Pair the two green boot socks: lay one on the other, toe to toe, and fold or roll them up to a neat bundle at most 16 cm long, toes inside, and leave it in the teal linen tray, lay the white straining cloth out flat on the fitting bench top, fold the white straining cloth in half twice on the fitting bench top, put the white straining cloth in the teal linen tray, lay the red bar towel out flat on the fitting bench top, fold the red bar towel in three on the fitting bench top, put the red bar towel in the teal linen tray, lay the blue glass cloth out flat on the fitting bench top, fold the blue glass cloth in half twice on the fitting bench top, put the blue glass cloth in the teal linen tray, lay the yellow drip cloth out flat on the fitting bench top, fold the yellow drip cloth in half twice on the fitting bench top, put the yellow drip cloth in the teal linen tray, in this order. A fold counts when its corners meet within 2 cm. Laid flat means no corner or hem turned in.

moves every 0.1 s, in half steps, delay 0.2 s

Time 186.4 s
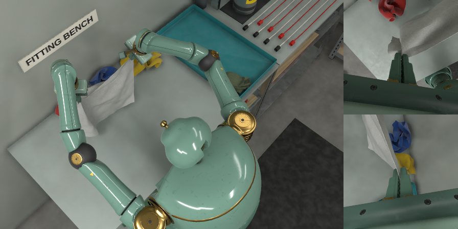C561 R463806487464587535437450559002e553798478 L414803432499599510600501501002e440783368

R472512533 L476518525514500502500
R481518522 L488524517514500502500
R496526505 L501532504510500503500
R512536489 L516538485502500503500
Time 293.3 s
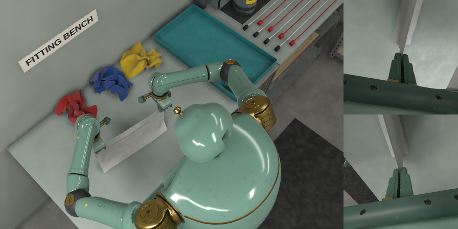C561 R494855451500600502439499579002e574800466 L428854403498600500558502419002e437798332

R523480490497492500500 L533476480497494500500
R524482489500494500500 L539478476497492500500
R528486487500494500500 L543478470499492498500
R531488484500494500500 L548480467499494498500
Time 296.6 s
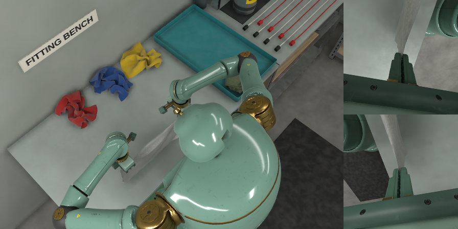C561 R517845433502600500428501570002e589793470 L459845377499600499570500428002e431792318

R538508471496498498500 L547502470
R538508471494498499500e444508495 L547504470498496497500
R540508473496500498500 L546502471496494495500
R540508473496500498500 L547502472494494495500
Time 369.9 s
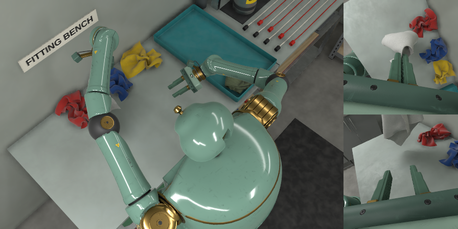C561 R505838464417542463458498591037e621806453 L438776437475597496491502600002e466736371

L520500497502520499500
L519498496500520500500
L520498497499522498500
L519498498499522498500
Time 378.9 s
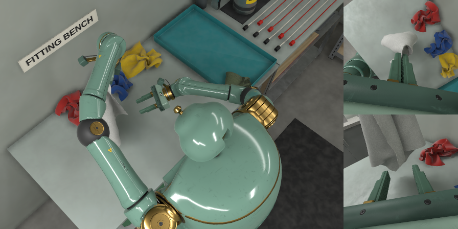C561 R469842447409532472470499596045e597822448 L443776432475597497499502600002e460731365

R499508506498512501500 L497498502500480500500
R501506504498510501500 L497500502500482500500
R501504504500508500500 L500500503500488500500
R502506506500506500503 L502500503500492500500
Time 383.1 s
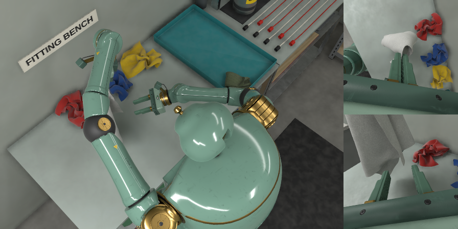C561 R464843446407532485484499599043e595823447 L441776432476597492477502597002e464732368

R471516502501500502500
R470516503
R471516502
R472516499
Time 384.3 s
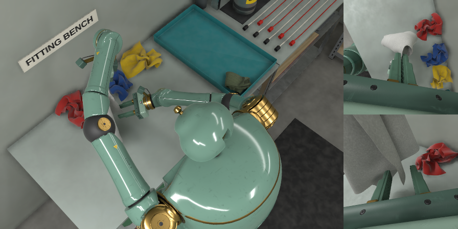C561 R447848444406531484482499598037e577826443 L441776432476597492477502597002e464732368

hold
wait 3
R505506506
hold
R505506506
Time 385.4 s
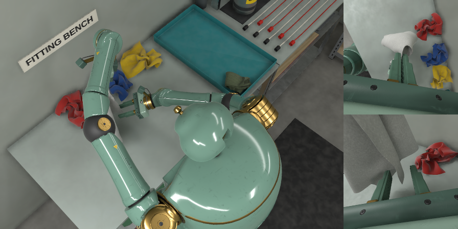C561 R447848444406531484483499598037e577826443 L441776432476597492477502597002e464732368

hold
hold
R504506505498500501500
hold
R505504504
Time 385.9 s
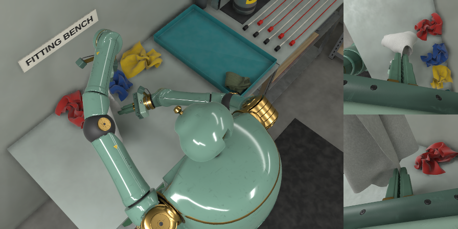C561 R447848444407532484482498598002e577826443 L441776432476597492477502597002e464732368

hold
hold
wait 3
R510502510500500497500 L503502498500506500500
R518500517504498492500 L500506493500512500500
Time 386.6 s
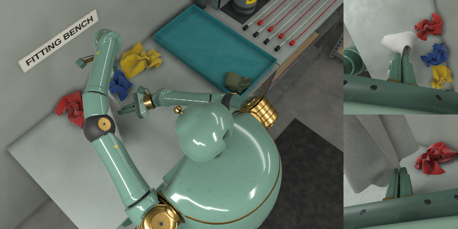C561 R447848444406531484482499598002e577826443 L441776432476597492477502597002e464732368

R525494524507496490500 L499510486502518499500
R530490527508494487500 L498514481502524499500
R534486532510492483500 L496516478500530500500
R535482534510492480500 L495518476499532498500
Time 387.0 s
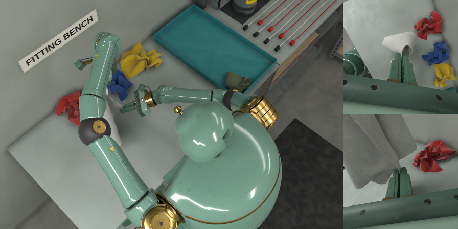C561 R450847447408537483481497598002e579823446 L440778430476597494484502599002e460731364

R537480532510492480500 L494520479499534498500
R536480528510492480500 L494524479500534500500
R534478525510490480500 L497524480500534500500
R534476522510490480500 L500526480499534498500
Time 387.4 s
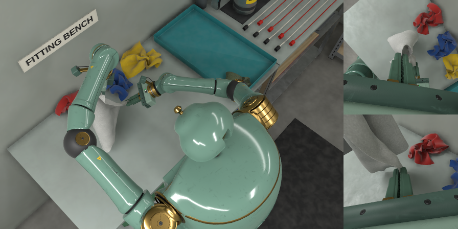C561 R456843453416550482475493596002e583816454 L438782425475597500508502600002e450733356

R534474519510492480500 L500526483499534498500
R534474519510492480500 L499528486500534500500
R535470516508492481500 L499532486501534502500
R532466513508492481500 L500536483501534502500
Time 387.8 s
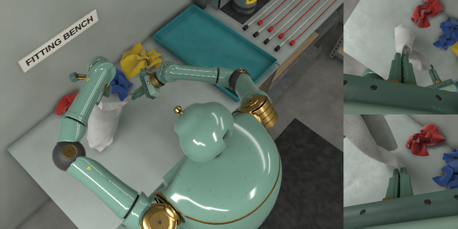C561 R463837457425564482467489594002e585807461 L436787420477597506533502594002e442738349

R533464510508492481500 L500538483501532502500
R532462509508492481500 L500538483501534502500
R529460508508490484500 L501538484501534502500
R529460508508490484500 L502538486501534502500
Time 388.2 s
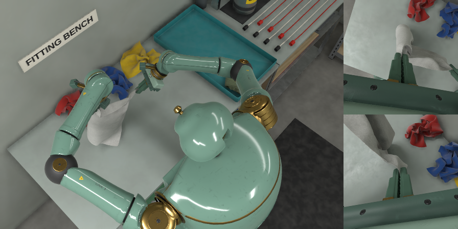C561 R469829460437575483460487591002e585799466 L434795416478597513556502583002e436746342

R528458507508492481500 L504538489501534502500
R525456504508492481500 L506538491501534502500
R523458500508492481500 L507538492501532502500
R521460502507492482500 L509538496503532500500
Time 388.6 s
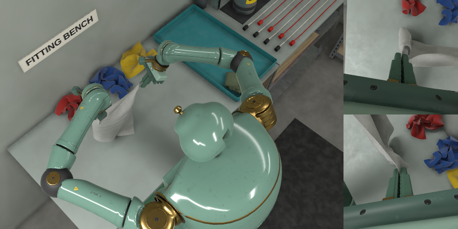C561 R475820461448584485453487587002e584790470 L433803413480596520575502566002e431755335

R517462502507492482500 L510540500503534500500
R512462503508492484500 L512542503503534500500
R510462500508492484500 L519544508503534500500
R513460498508492484500 L524546509506534501500
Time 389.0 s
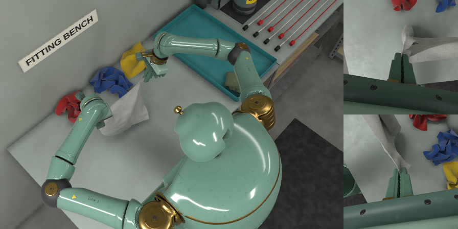C561 R478810461461591488447488584002e580780472 L433812411485595526589501545002e429764330

R513462498506492485500 L528546511506532501500
R512462496506494485500 L531546512506532501500
R511462494506494485500 L534546512504534502500
R512462493508492484500 L534546512504534502500
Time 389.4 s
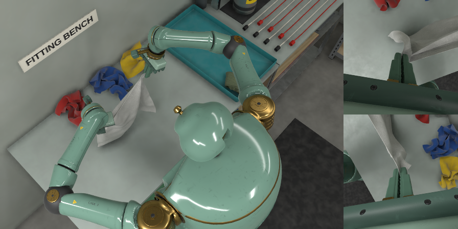C561 R480802460473596493441489580002e574771473 L437821413492594532598501522002e429774328

R514464495508492484500 L534540512504534502500
R512464496508494484500 L534536512504534502500
R510466497508494487500 L533534510503532500500
R510466497506494488500 L530532510503532500500
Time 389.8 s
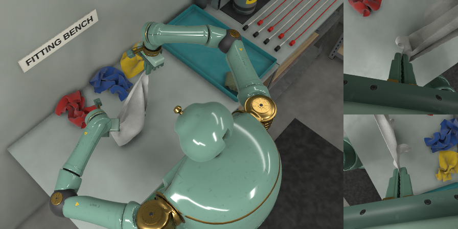C561 R482793458485599498436492576002e569761472 L443830416500593537600501496002e430782328

R508468497504496489500 L528528511503534500500
R504470495506496491500 L530526513503534500500
R502470493506494491500 L529528516501534502500
R502470489506492491500 L526528518501534502500
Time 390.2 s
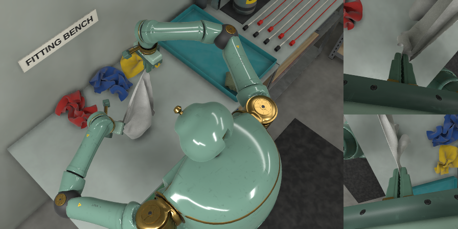C561 R482787456496600502432496573002e564753470 L449834419511591541596501472002e432787329

R501470484507492490500 L526526521503534500500
R500472480508492491500 L526524521503532500500
R499474478507490492500 L526522521501530502500
R500478480507488492500 L524518519500528503500
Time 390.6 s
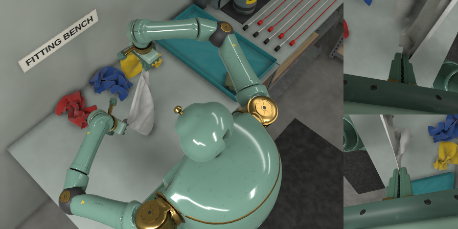C561 R481782454504600506429498571002e559746467 L455837424523588541586501449002e435791333

R503484480505490494500 L520516513500522503500
R506488481504490495500 L513516508500516503500
L510516503497510502500
R509496488
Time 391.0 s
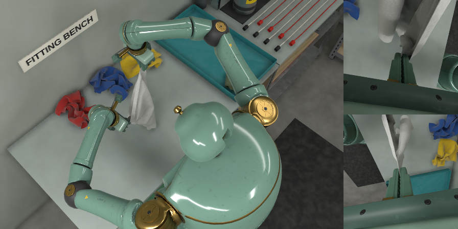C561 R479778452509599510427500569002e554740463 L459838429532587538575502434002e438792338

hold
hold
hold
L502518493496500505518
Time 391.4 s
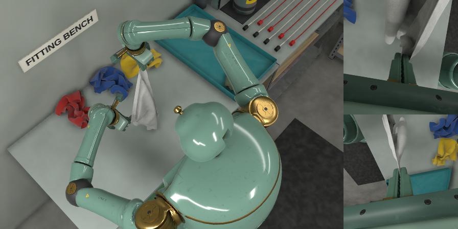C561 R479778451511599510427501568002e553739462 L460838430534586537572502431002e438793340

R510498487 L504520492496500508538
L507516492
L506508495496500505500
hold
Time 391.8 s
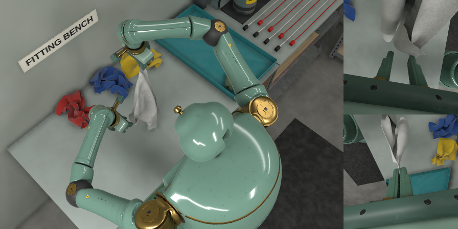C561 R479776451510599511427500568002e554739462 L460841428532587536572502431040e438793339

hold
hold
hold
hold
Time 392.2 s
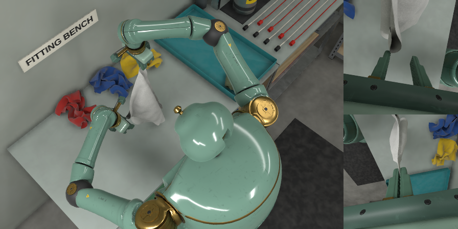C561 R479776451510599511427500568002e554739462 L460841428530588536572503431040e438793339

L504502499
L503504498
hold
hold
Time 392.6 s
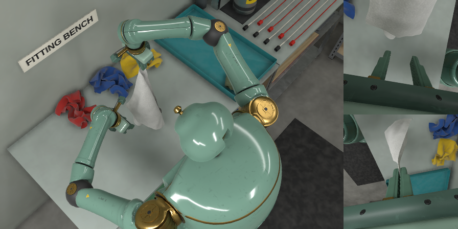C561 R479776451510599510427500568002e554739462 L460841428530588535572503431040e438793339

hold
hold
L500490493502500496500
L494478485507502492500
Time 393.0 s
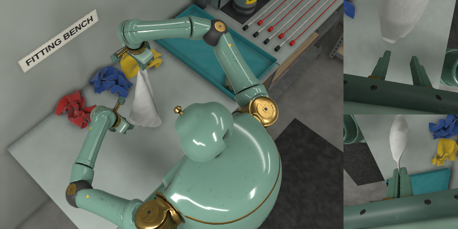C561 R479776451510599510427500568002e554739462 L460842427530588535572503431040e438793339

L488470477512502489500
L480470470515500484500
L477476462518498481500
L476484458522498479500
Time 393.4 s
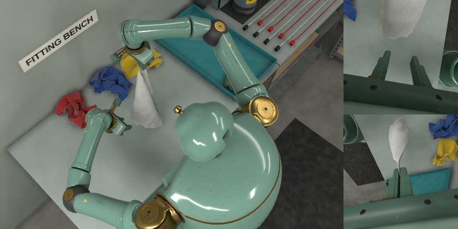C561 R479776451510599510427500568002e554739462 L458837425535585540571503430040e436793333

L474494455523498478500
L472500456523496478500
L469508456522494479500
L468514451522494479500
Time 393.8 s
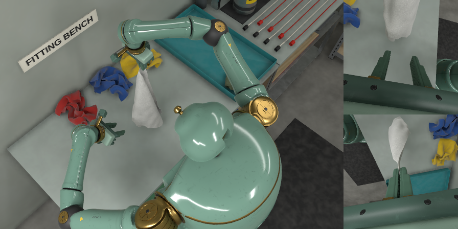C561 R479776451510599510427500568002e554739462 L451833416547571553573503432040e434798316

L473520450521496482500
L475526454518496484500
L484526465515498486500
L490522477510498490500
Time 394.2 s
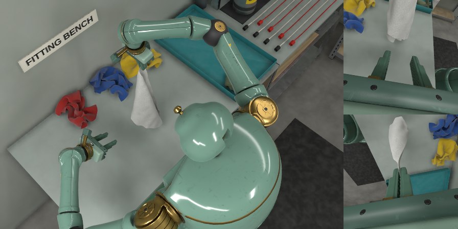C561 R479776451510599510427500568002e554739462 L444835405554553566576503435040e437803301

L499514488
L502506496499500498500
hold
hold
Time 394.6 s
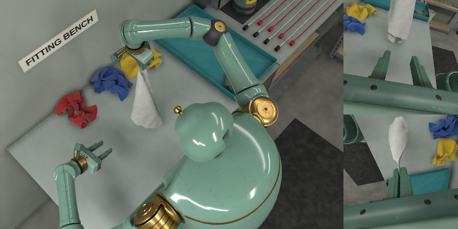C561 R479776451510599510427500568002e554739462 L440839399556542571577503437040e441807294

hold
hold
hold
hold
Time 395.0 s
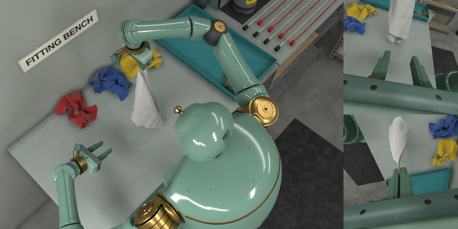C561 R479776451510599510427500568002e554739462 L440839399557542571577502436040e440807295

hold
hold
hold
hold
hold
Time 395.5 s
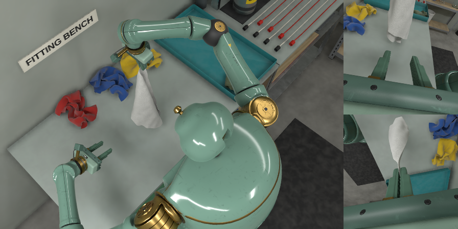C561 R479776451510599510427500568002e554739462 L440839399557542571577502436040e440807295

hold
hold
hold
hold
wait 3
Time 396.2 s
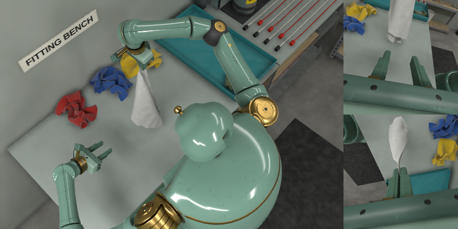C561 R479776451510599510427500568002e554739462 L440839399557542571577502436040e440807295

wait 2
R510506487502488499500 L510504503
R509506488502482499500 L511504504498498501500
R509504488502476499500 L514502505
R509502488500470500500 L515502506498498501500
R506500488501466502500 L517504510498498501500
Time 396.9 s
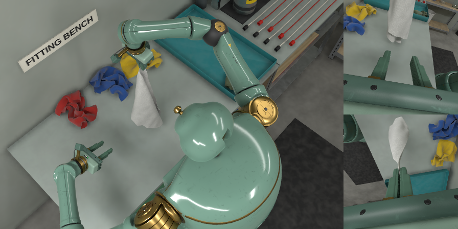C561 R479776451510599511424500565002e554739462 L440839400557542571577503437040e441807295

R506500488501464502500 L518504511499496498500
R506500488500464500500e428496454 L517502510
R504500489500464500500 L518500507498496501500
R503498488501464502500 L517500510498496501500
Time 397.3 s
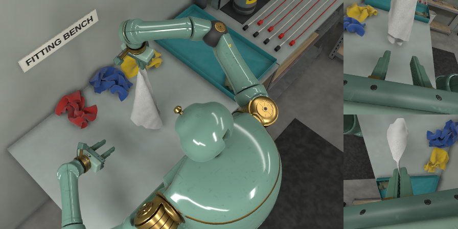C561 R478775451506599512414499550002e554741463 L443839401555542572579502438040e441808295

R504496485500464503500 L517502510
R505498486500464503500e428498457 L517504510500498500500
R504500489501464502500 L516506508500496500500
R504500489501464502500 L515504506
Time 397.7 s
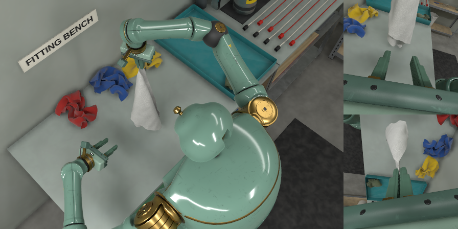C561 R478774450502599512405499530002e554742463 L445838403554541573580502440040e441809295

R503500488501464502500 L514504505497496500500
R502500489500464503500e428498457 L512504506
R503500488500464503500 L514504505498498501500
R504500489502466503500e430492457 L514504505498496501500
